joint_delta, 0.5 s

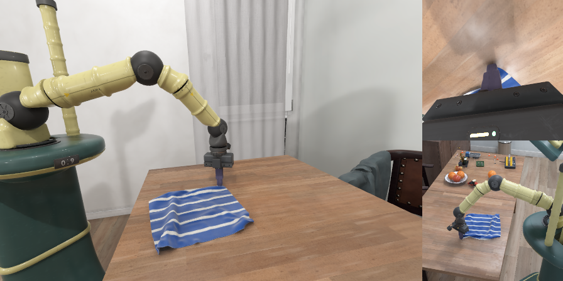R joints -37 69 22 74 -31 43 -41, 452 450 14, 0 0 -100, 94 34 -1, 0. Torso joints 680. Camera 847 -144 339, -57 80 -21, 82 57 -5

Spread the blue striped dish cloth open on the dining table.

R478508483475527507570501
